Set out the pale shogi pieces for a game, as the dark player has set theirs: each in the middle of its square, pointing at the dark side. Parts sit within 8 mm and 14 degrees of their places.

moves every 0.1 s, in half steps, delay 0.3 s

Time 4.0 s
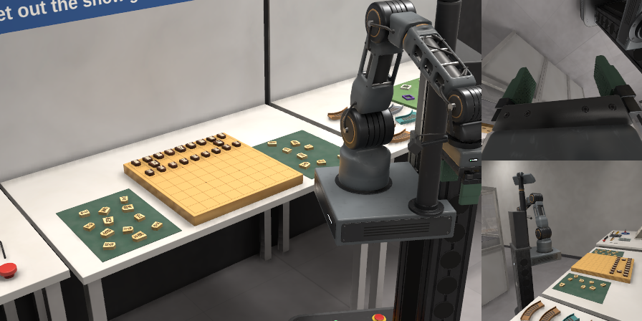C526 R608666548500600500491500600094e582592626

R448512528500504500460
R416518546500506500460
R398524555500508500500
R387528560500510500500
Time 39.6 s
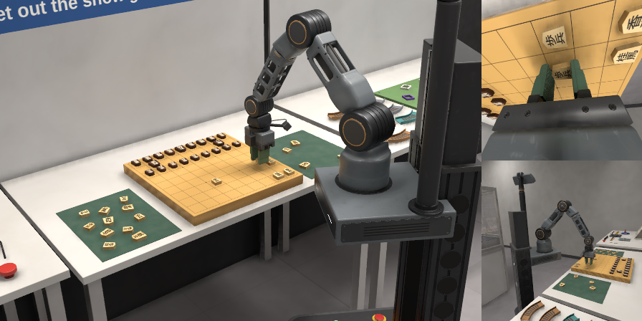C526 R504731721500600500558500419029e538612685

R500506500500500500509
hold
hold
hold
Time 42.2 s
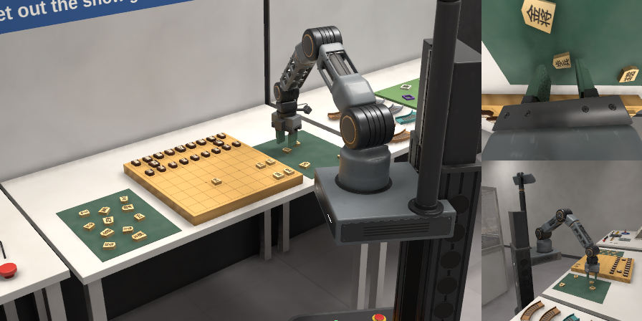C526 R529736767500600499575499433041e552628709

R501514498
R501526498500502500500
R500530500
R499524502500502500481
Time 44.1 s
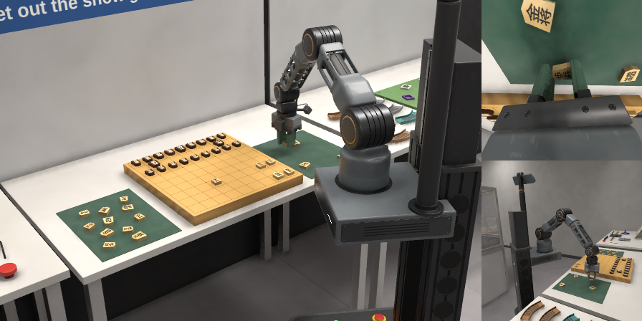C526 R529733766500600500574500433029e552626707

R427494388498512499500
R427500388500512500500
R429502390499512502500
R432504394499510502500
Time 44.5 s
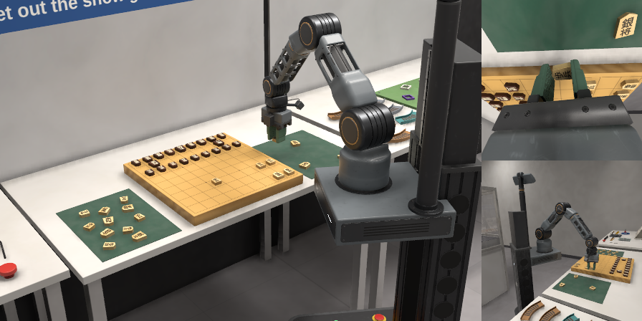C526 R516724746500600500569500427029e546613693

R439508406497510501500
R452514426500510500500
R465518447500508500500
R481512474
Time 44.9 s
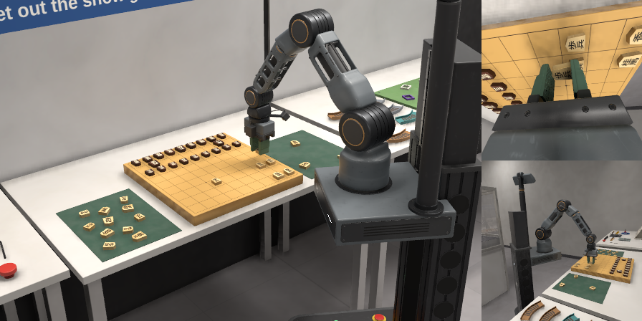C526 R502724724500600501563500422029e539610683

R494506491
hold
hold
R498514499
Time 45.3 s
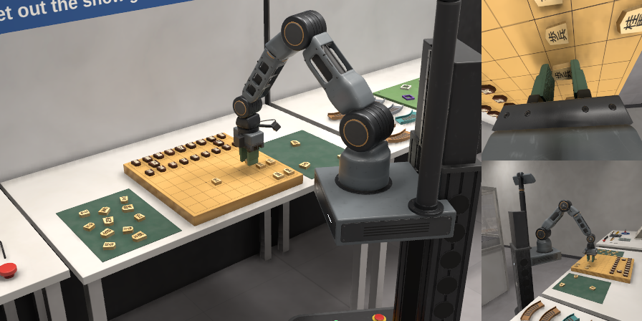C526 R495727715500600500559500419029e536610680

R498526499500498500500
R500530500
R500524500
R500516500
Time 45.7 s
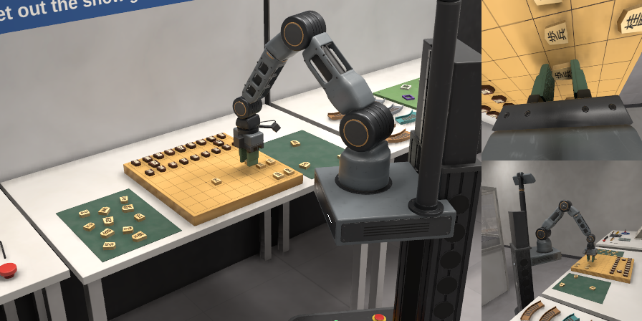C526 R495729714500600500559500419029e534612681

R500510500500500500510
R500504500500500500509
R500502500
hold
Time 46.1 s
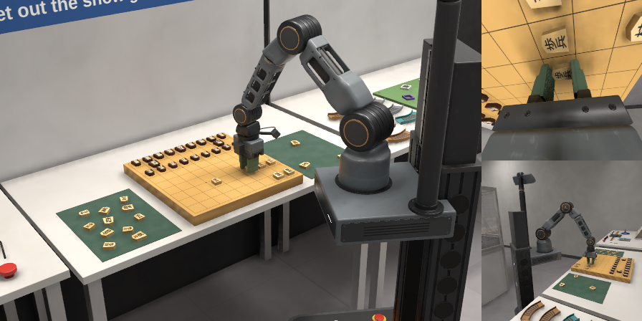C526 R495733714500600500560500420029e533614682

hold
hold
hold
hold
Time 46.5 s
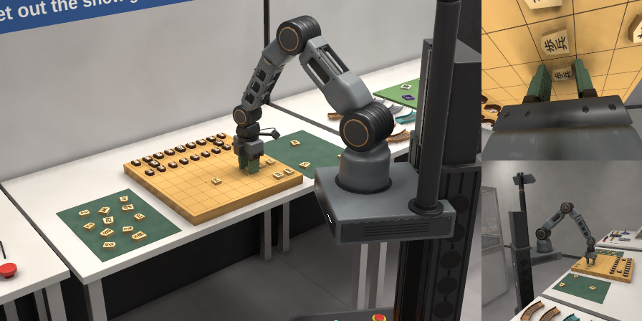C526 R495734714500600500560500420038e533614683

R500478500
R504458505
R515454524500502500500
R531466548500506500507
R547482575500508500500
R557490592500510500500
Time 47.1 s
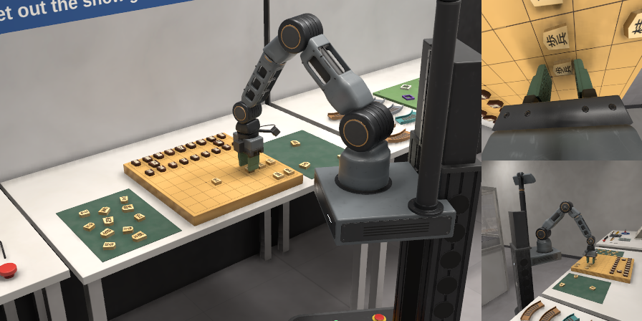C526 R496729715500600500560500420038e536611681

R563498598498510499500
R562500600500512500500
R564500601500512500500
R564500601501512498500
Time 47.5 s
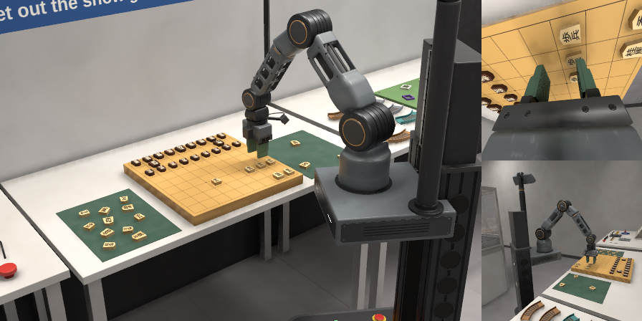C526 R506725731500600500554500416045e543612689

R564500601501510498500
R562502600501510498500
R562504600502510501500
R561510597502512501500
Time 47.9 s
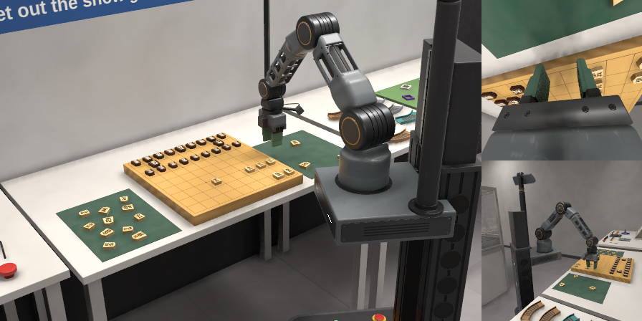C526 R518725750500600499548500412045e548616696

R558524590500512500500
R548540576501510498500
R530548550501508498500
R514544526503508499500
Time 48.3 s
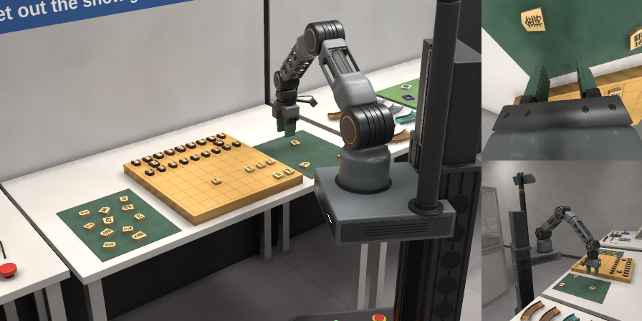C526 R531726770499600500541500409045e554624707

R505528508
hold
R500500500500500500500
hold
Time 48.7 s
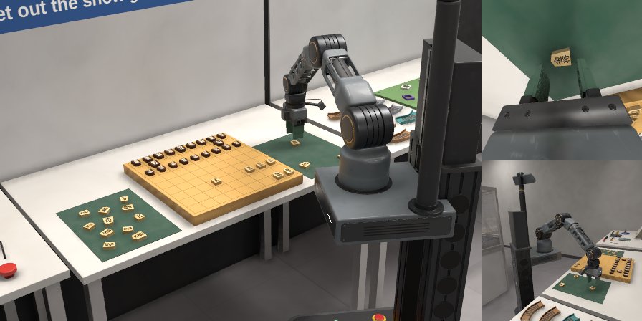C526 R538734782500600500535500406045e557636714

hold
R497514501
R499528502
R500532500
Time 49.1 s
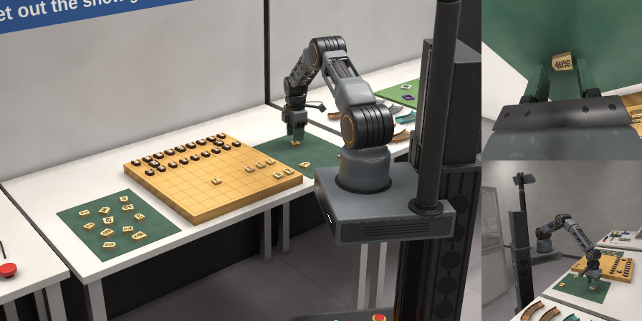C526 R538736782500600500534500406045e557637715

R501524498500500500481
R500516500
R499508502
R500502500
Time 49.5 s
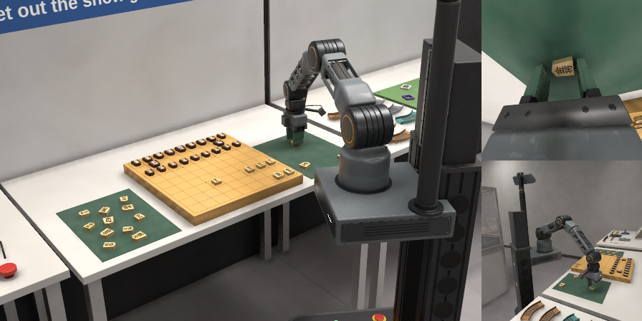C526 R538741782500600500535500406045e557640716

hold
hold
hold
hold
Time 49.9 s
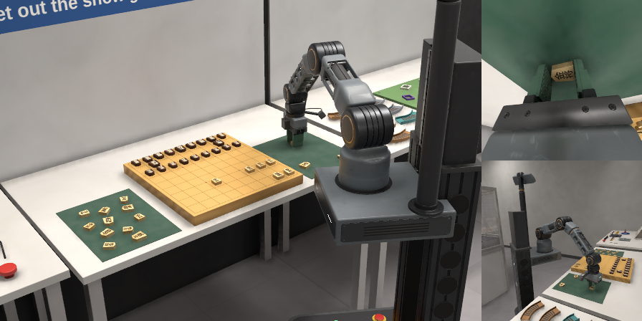C526 R538742782500600500535500406034e556641717

hold
R498474499
R497448498
R494430487500498500500
R489432469500494500500
R475440436500492500500
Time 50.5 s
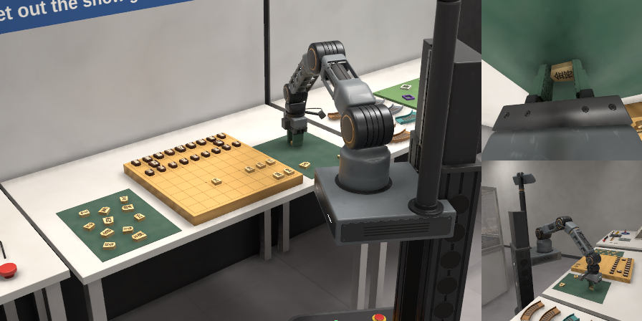C526 R538741782500600500534500406033e557640716

R462458404498492499500
R453478384498490499500
R451494380498490499500
R452502379499490502500
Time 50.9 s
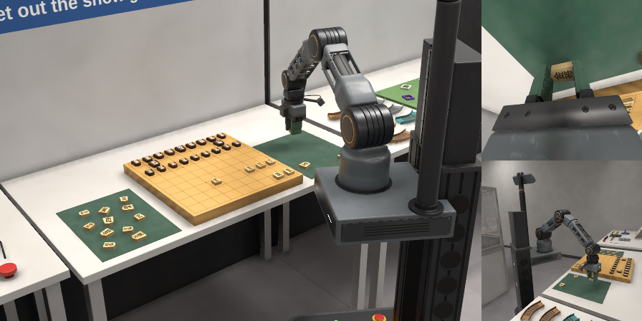C526 R535727775500600501538501407033e556627709

R454502380499490502500
R452500379500490500500
R451500380498490499500
R451502380497490501500
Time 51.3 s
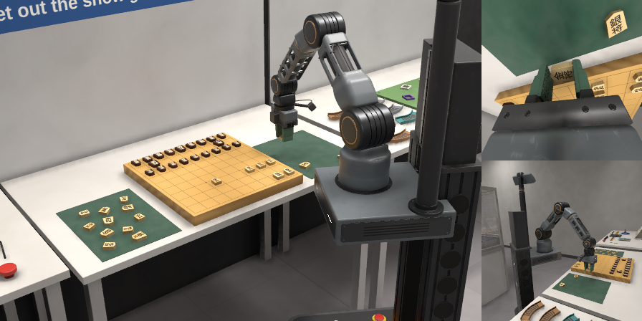C526 R525724751500600501544500410033e552614697

R451502380499492502500
R452500379500492500500
R451500380498490499500
R452504386497490501500
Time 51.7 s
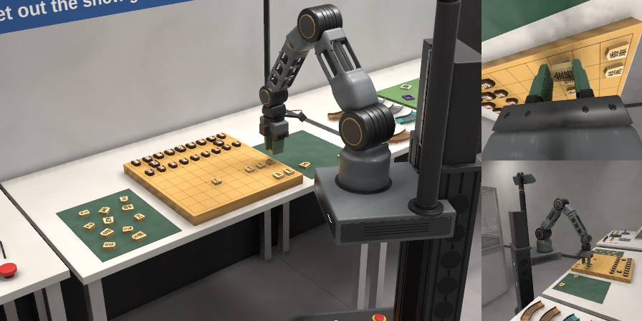C526 R514724723500600500551500414033e546605682

R457510396499490502500
R467514422499492502500
R478516445499494502500
R489512474
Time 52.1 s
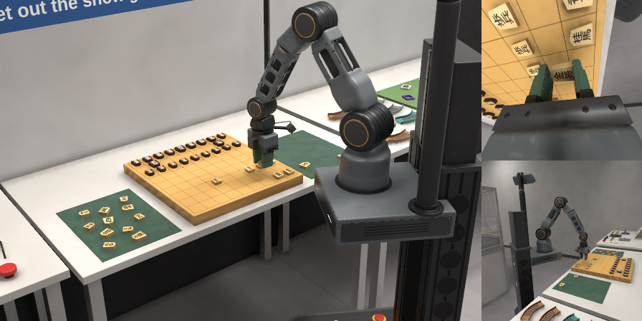C526 R505725699500600500557500418033e541603671

hold
R498502499
hold
R498502499
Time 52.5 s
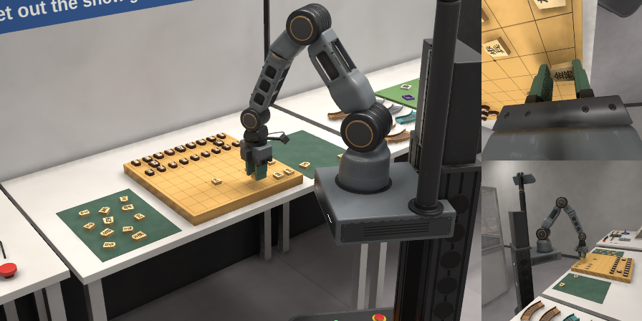C526 R501727689500600500560500420033e538603668

R498512499
R500526500500498500500
R500530500
R500524500
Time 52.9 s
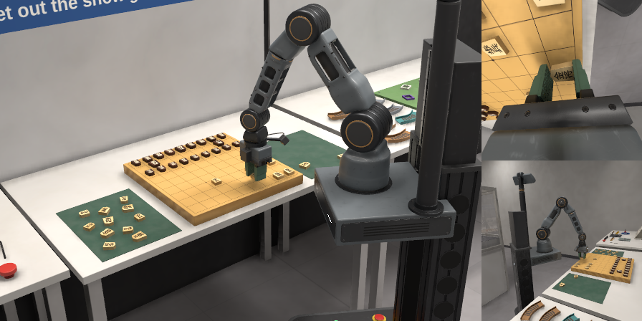C526 R501728689499600500560500420033e537604668

R500516500
R500510500500500500510
R500504500500500500509
R500502500
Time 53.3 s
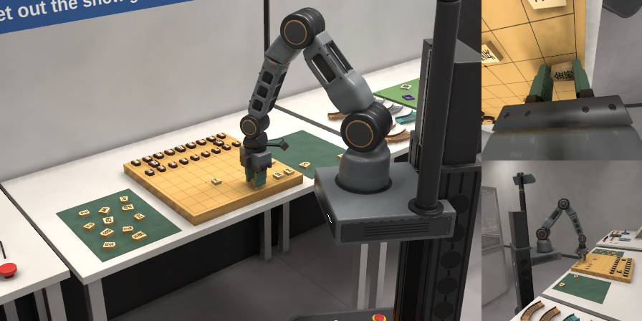C526 R501733689500600500560500420033e534607670

hold
hold
hold
hold
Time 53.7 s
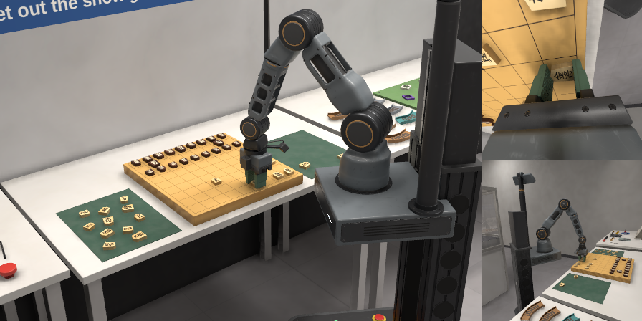C526 R501734689500600500560500420041e533607671

hold
R500478500
R502456504500502500500
R519452519500514500500
R537468538499528497503
R555482562498544499500
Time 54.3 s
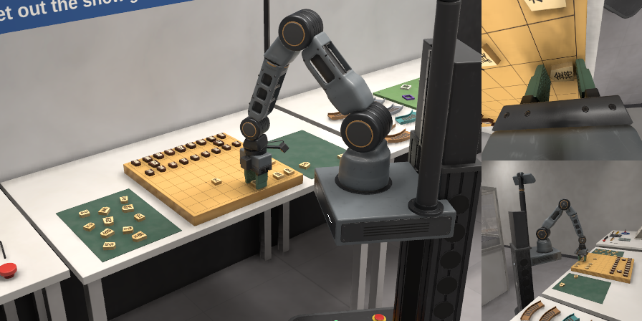C526 R500731689500600500560500420042e536605669

R567490577500554500500
R576496582500560500500
R576500582501562498500
R576500585501562498500
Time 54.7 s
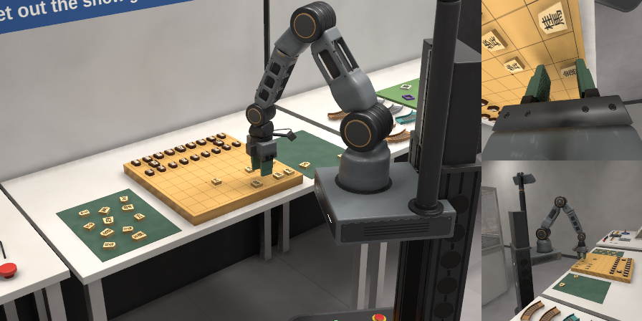C526 R507725697500600500545500411042e542602671

R576502585501562498500
R574504584501560498500
R574512581501560498500
R567526574501560498500
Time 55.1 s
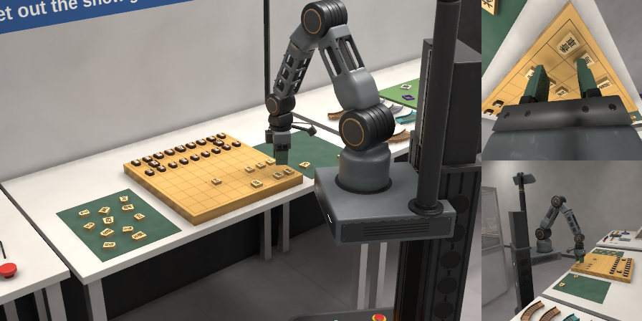C526 R525725716500600499497499400045e552602681

R557540563501560498500
R537548543501552498500
R520544525503538499500
R506526509503520499500
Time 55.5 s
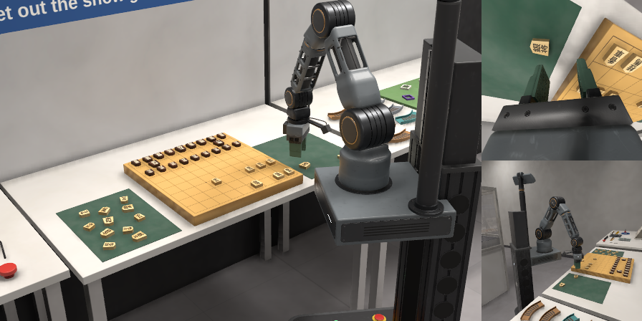C526 R538727730500600499460499408045e557605689

hold
hold
hold
R500516500
